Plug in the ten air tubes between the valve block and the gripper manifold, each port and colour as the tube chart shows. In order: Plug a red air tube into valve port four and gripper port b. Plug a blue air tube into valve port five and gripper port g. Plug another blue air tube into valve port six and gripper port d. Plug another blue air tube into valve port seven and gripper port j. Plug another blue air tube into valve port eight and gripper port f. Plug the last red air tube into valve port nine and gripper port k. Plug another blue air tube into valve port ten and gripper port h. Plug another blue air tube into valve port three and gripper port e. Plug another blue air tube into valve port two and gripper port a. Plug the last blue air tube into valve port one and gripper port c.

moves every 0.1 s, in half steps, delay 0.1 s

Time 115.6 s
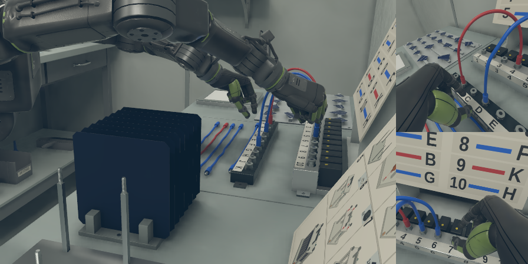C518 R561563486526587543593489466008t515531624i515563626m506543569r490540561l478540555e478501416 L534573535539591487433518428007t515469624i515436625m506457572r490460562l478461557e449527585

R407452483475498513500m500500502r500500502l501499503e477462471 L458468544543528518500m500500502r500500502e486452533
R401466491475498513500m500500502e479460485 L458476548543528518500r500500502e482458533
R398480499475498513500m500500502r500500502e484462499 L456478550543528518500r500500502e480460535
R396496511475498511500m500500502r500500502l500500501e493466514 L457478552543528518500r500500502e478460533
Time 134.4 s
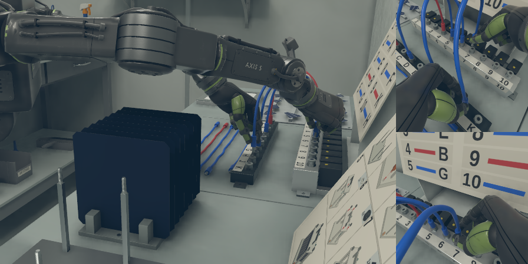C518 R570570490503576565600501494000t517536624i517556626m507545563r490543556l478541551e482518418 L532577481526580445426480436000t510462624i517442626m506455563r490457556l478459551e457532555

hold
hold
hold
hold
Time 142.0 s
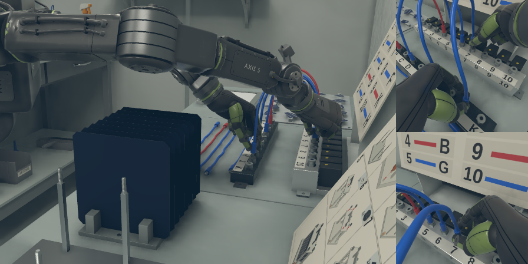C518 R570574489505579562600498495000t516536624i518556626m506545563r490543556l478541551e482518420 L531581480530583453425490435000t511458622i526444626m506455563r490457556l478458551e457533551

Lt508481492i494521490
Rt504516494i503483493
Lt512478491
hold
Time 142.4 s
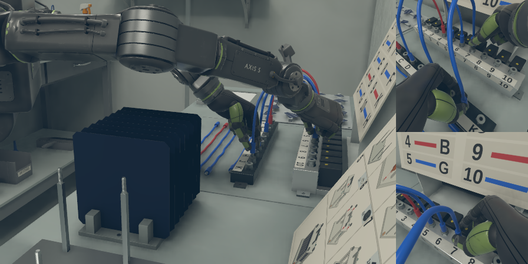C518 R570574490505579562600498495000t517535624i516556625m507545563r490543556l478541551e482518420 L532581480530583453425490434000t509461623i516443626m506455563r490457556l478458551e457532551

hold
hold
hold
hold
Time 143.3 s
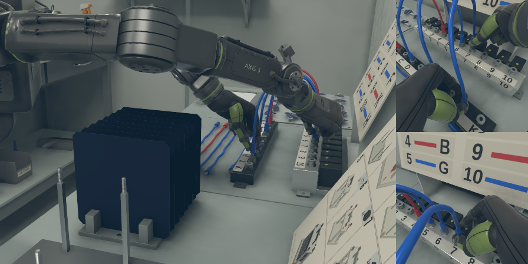C518 R570574489505578562600498495000t517536624i516556625m507545563r490543556l478541551e482518420 L532581480530583453425490434000t509461623i516443625m506455563r490457556l478458551e457533551

R496510500r500500499l501500500 L496510500
R496512502 L498512500t511465481
R496514502 L498512500t512465482e498516492
R496512502 L496512500e498520492
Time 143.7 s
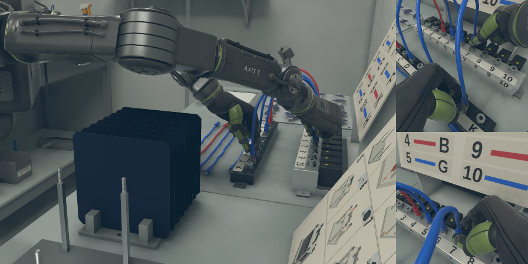C518 R570575489505578562600498495000t517537623i516556625m507545563r490543556l478542551e482519420 L532582480531583453425491434000t508461623i517444625m506455563r490457556l478458551e456534551

L498512500e498516494
hold
hold
hold
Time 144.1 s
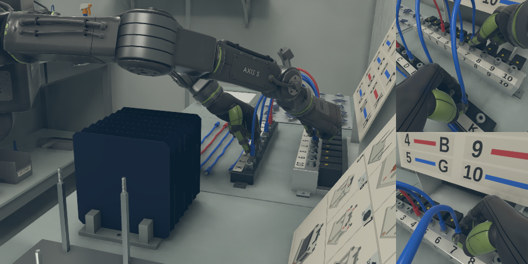C518 R570575489505578562600497495000t517537623i516556625m507545563r490543556l478542551e482519420 L532582480531583453425491434000t508461623i517444625m506455563r490457556l478458551e456535551

Rt503532484
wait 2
R496512500 L498512500
R494514500 L500514500
R494520500 L500518500
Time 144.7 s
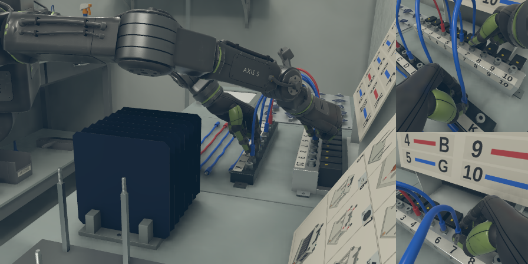C518 R570575489505578562600497495000t517537623i516556625m507545563r490543556l478542551e482519420 L532582480531583453425491434000t508461623i517444625m506455563r490457556l478458551e456536551

R494524500 L498522500
R494528500496500502500 L498524502t513465481i506532482
R494532500 L498522500
R494530500 L498524500
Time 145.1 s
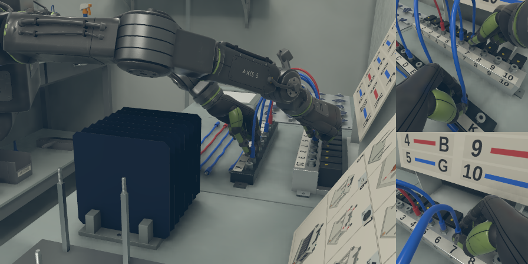C518 R570577489506578562600497494000t517537623i516556625m507545563r490543556l478542551e482520420 L532583480531583453425491435000t509461623i517444625m506455563r490457556l478458551e456536550

R494526500 L498520502t510467483i506534480
R496520500 L498516500
R496516500 L500510500
R496510500 L500506500
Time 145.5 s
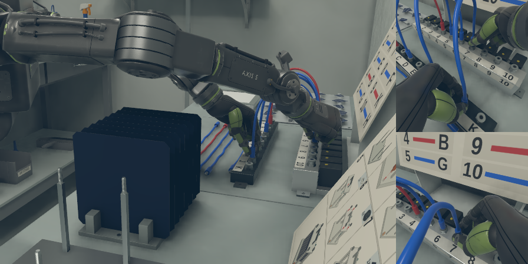C518 R570577489506578562600497495000t517537624i516556625m507545563r490543556l478542551e482520420 L532583480531583453425491434000t509461623i517444625m506455563r490457556l478458551e456536550

R496508500 L498504502
L498504502
hold
hold
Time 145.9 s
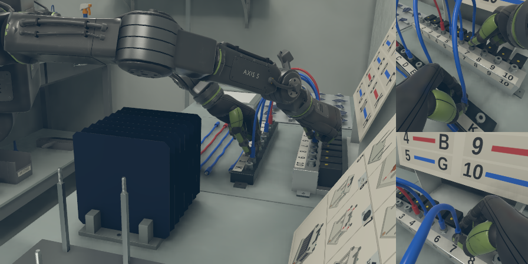C518 R570576489506578562600497495000t517537624i516556625m507545563r490543556l478542551e482520420 L532583480530583453425490434000t508461623i517444625m506455563r490457556l478458551e456536550

R496504500 L498500502
R496500500 L498496502
R496494500 L498492502
R496490500 L498488502
hold
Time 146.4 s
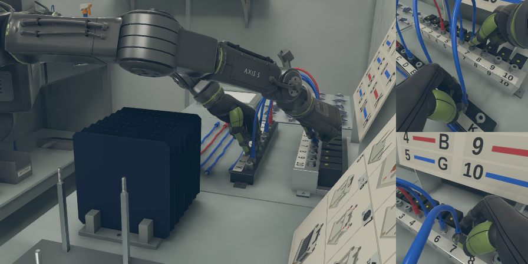C518 R570576489505579561600498495000t516536624i516556625m507545563r490543556l478542551e482519420 L532583480530583453425490434000t507461623i517444625m506455563r490457556l478458551e456536551

hold
Lt514467484
hold
Rt503526489i505473487 Lt512475489i504526487
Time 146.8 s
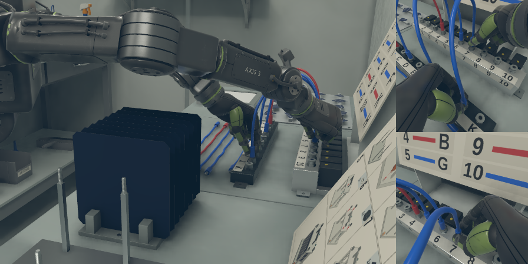C518 R570576489505579561600498495000t516536624i516556625m507545563r490543556l478542551e482518420 L532583480530583453425490434000t505460622i517445625m506455563r490457556l478458551e456536551

Rt501509497i502490497 L498492502t504491498i501509497
R494494500t500499500i500501500 L498494502t500501500i500499500
R494496498t500497500i499503500 L496496504t500503500i500497500
R496494494t500496499i499504499 L492498508t501505500i500496500
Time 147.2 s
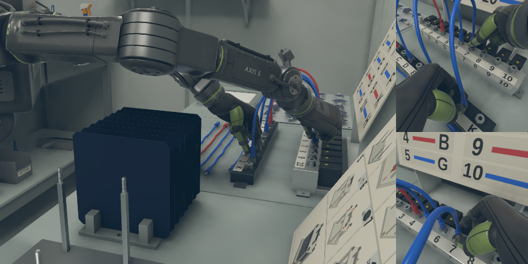C518 R570576489505579561600498495002t516535624i516558626m507545563r490543556l478542551e482518419 L532582480530583453425490434000t504462623i517443626m506455563r490457556l478458551e456536551

R493490480498500500500t500495500i499506499m500501503r500498504l500499502 L487494517504500500500t507507501i499494500m500501505r500502503l500500503
R492482464496502502500t499497501i499505500m500499504r500499503l500498505 L479486527508504502500t508506501i498494499m500501504r500501503l500501503
R490462452488504503500t499499501i499502500m500499508r500498507l500499504 L474466537516510503500t507504501i498497499m500501508r500502506l501502506e504468534
R483444449482504503500m500500505r500500504 L470448546528516505500t504501501i499500500r500501504l500501503
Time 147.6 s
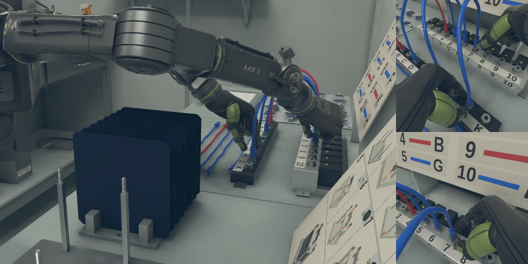C518 R569572482505581558600499493009t515530624i515564625m507544568r490541560l478540555e480515414 L529579485528586458423494436007t512469624i515436625m507457568r490458560l478460555e456533557

R466438452476504503500i500499500m500501504r500500504l500500502 L473442553538522506500t503500501m500499504l500500503
R446448455474504505500m500500502r500500502e472436465 L477448561542526508500m500500502r500500502l500500502
R426456462474506505500m500500502r500500502e466446458 L482460573544526508500t501500500m500500502r500500502
R412464468472506505500l501500502e464466454 L486474583544526508500r500500502
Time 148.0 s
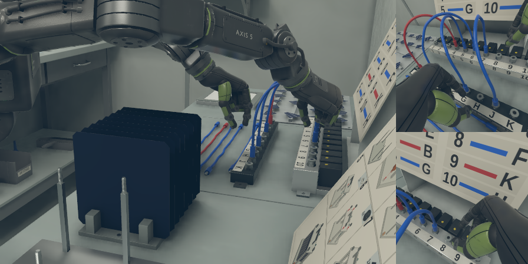C518 R561562472505589545600500490008t515530624i515563625m507544572r490541564l478540557e473502406 L524569497520596479414506449007t515469624i515437625m507457572r490459563l478460558e456521565

R408466470472506505500m499500502r500499501e464472458 L488480587546526508500m500500502r500500502l500500501
R407468473472504507500r500499501 L486480589546526508500
R407476483472504507500r500499501l500499501e475486471 L486480587544526508500e484460539
R406484497472506505500 L486484587544526508500r500501501l501501501e482460541
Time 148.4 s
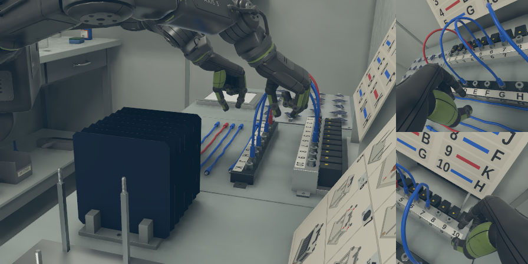C518 R539555464503597523599501485008t515530624i515563625m506544574r490540566l479539559e466497397 L521565520512598513405516474007t515469624i515437625m507457574r490459565l478460559e453512575

R407498517474506505500 L486486589546526508500e480466541
R408512535474504507500 L486490587546524508500e480470537
R408520545472504507500 L486502585544524508500e482478533
R408522549472506507500 L486518583544526508500e482490535
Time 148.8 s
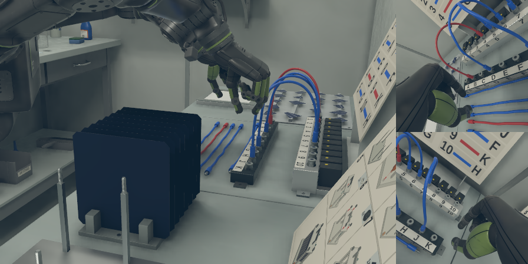C518 R522556468501600507598501481008t515530624i515563625m506544574r490540566l478539559e467491402 L519563537512591540401516495007t515469624i515437625m507457574r490460566l479461560e449505583

R406524551472506507500 L486536581544526508500e484500533
R406524551472506505500 L486546577544526506500e487502525
R410522548474504505500 L486548575544524506500
R418520544476504507500 L487544569540522506500
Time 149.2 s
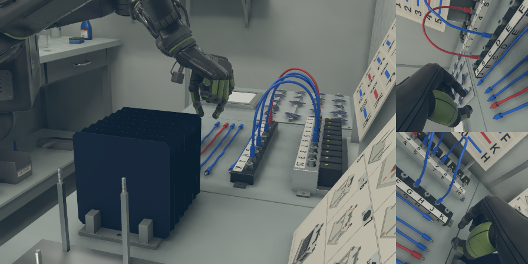C518 R503561477497599487597499476008t515530624i515563625m506544574r490540566l478539559e474485421 L517571556518573566402508519007t515469624i515437625m507457574r490460566l479461560e445506590

R436516533482504505500 L488534551530518505500
R459510522488502503500 L492522534520512503500
R478504509494502502500 L495508514
L498500502
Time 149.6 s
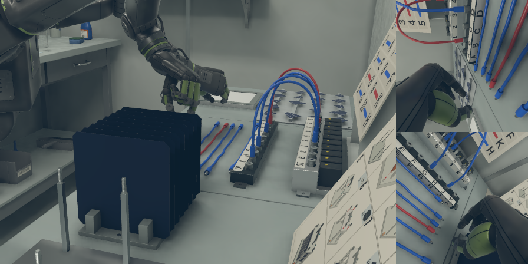C518 R491564483495597475597499474008t515530624i515563625m506544574r490540566l478539559e476484433 L515577567525559577405499531007t515469624i515437625m507457574r490460566l479461560e444507593

L500498498500500500500
hold
L498498500
hold
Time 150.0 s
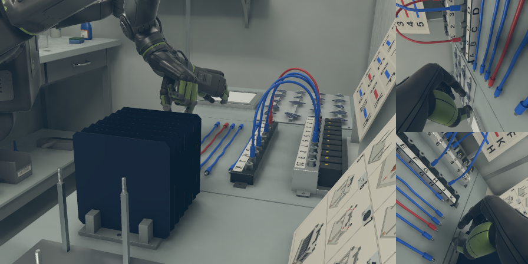C518 R491565483494597475596499473008t515530624i515563625m506544574r490540566l478539559e476484433 L515577566525559577405499531007t515469624i515437625m507457574r490460566l479461560e444507593

R500498500
hold
R500500498
hold
hold
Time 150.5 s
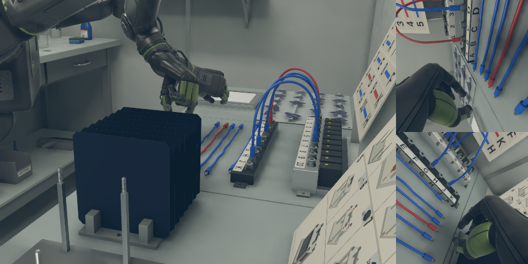C518 R491565483494597475596500473008t515530624i515563625m506544574r490540566l478539559e476484433 L515577566525559577405499531007t515469624i515437625m507457574r490460566l479461560e444507593

hold
L498522500500498500500
L498548500500494498500
R498498500 L496566500502494498500e517544481
L496568500502494500500e515544481
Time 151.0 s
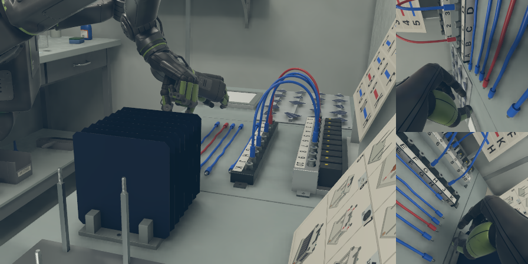C518 R491565483494597475596499474008t515530624i515563625m506544574r490540566l478539559e476484433 L515584567523559577404500528007t515469624i515437625m507457574r490460566l479461560e446513590

L496552500e509538488
L494530500e502532500
L492516500e496526506
L494508502e496520506
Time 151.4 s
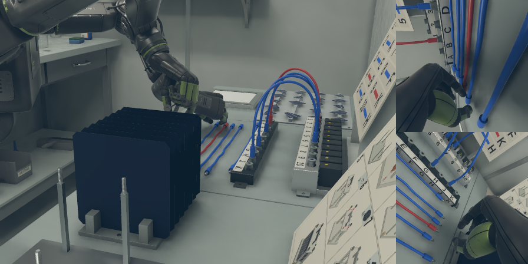C518 R491565483494597475596499474008t515530624i515563625m506544574r490540566l478539559e476484433 L514595567521559578404499526007t515469624i515437625m507457574r490460566l479461560e447521589

Le496516506
hold
Li500499500
hold
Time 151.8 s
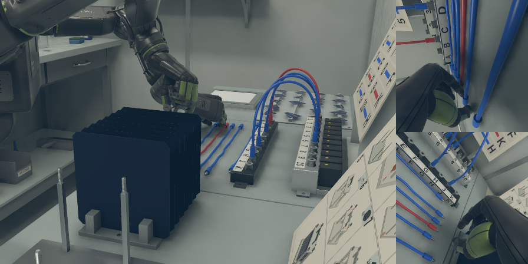C518 R491565483494597475596499474008t515530624i515563625m506544574r490540566l478539559e476485433 L514595567521558578404500527007t515469624i515437625m507457574r490460566l479461560e447522590

Lt500495500i500504500
hold
Lt500495500
Lt501495500i501506500
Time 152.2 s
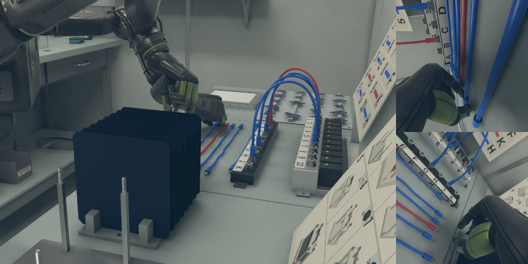C518 R491565483494597475596499473008t515530624i515563625m506544574r490540566l478539559e476485433 L514595567522558578404500527002t515465624i515439626m507457574r490460566l479461560e447522590

Lt500496500i501506500
Lt500499500i500503499
L496502502t501492497i502510496m500500499r500500499l500500499
Lt502483493i503519492m500500497r500500497l500500497
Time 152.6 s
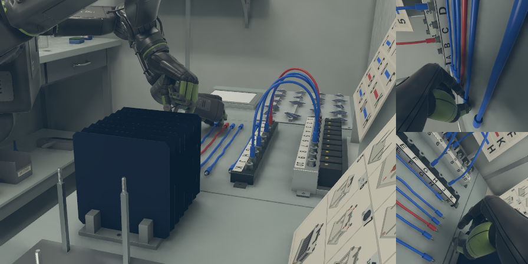C518 R491565483494597475596499473008t515530624i515563625m506544574r490540566l478539559e476485433 L514595567522558578404500527000t515463625i516441626m507457574r490460566l479461560e447522590

Lt503478491i505523490l501500497
Lm500500497r500500497
Li505523490m500500497r500500497l501499497
Lm500500497r500500497
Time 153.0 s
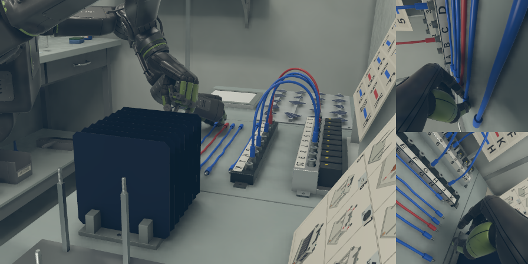C518 R491565483494597475596499474008t515530624i515563625m506544574r490540566l478539559e476485433 L514595567522558578404500527000t515462624i516441625m507457570r490460562l479461556e447522590

Lm500500497r500500497l500500498
Lm500500497r500500497l500500498
R498502502 L496496500
R500506506498500500500 L496486500498500500500m500500497r500499498l500499498
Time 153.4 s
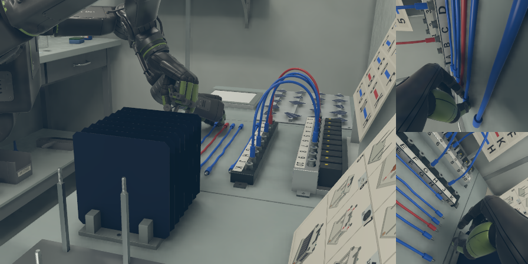C518 R491565483494597475596499474008t515530624i515563625m506544574r490540566l478539559e476485433 L514595567521558578404500527000t515462624i516442625m507456567r491460559l479461553e446522590

R500514510 L498460496494500500500t502482493i504519492m500500497
R501520512498500500500 L498436492490500502500t501489496i502513495m500500497r499499498e489454517
R501522512 L497412488484502505500t501491497i502511496m500499498r499499499l500499499e483438521
R503524512498500500500 L497396484478502505500e475436527
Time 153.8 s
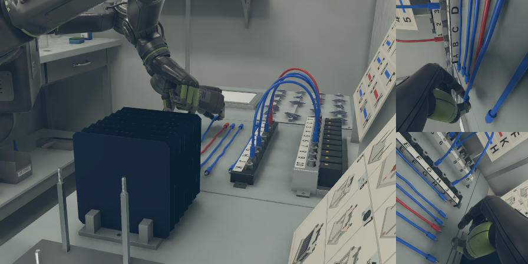C518 R492569485493596474596499473008t515530624i515563625m506544574r490540566l478539559e478487437 L514586566521563575404500527000t515463624i516442625m507456564r490459557l479460552e444514594

R503524514498502500500 L495390484476502507500t502489496r500498499l500499499e471442527
R503524514498502500500 L495392484476502507500t502490497i502510497e471444521
R501522514 L497394484476502507500t502488496i502512496e471450519
R501522512498500500500 L497398484478502507500t501490497i501510497e475454513
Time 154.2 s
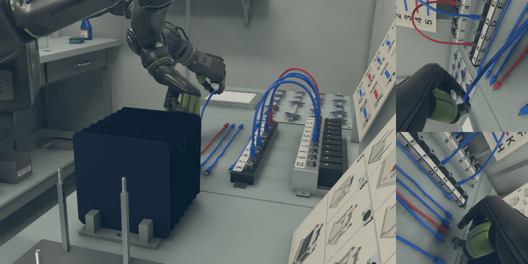C518 R492575488493596472596499472008t515530624i515563625m506544574r490540566l478539559e480491443 L513560561518577561404500529000t515463624i516442626m507455563r490457556l478458551e437501599

R500516508 L497422488484500505500
R500510506 L498448492488500503500
R500504502 L498476496t502490497
L498492498
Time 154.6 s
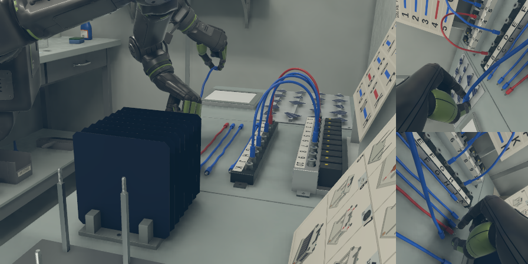C518 R493578490493596471596499473008t515530624i515563625m506544574r490540566l478539559e481493445 L513549559517583553404500529000t515463624i516441626m507455563r490457556l478458551e434496601

hold
L498498498
hold
hold
